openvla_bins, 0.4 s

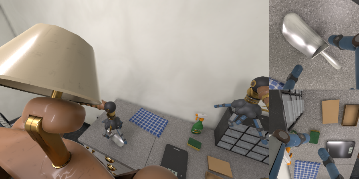R 623 211 748, -1 83 56, -94 18 -28, 33, tips 0 -27 179, 146 0 157, 0 26 179, -147 0 157. L -172 358 1000, -1 83 55, -69 40 -60, 90, tips 0 55 179, 146 0 158, 0 -55 179, -146 0 158. Camera 1837, 1 -83 -55

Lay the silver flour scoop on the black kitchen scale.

128 128 128 128 128 128 44 128 128 128 128 128 128 128 128 128 128 128 128 127 147 142 128 126 127 118 128 128 128 128 128 128 128 128 128 128 128 128
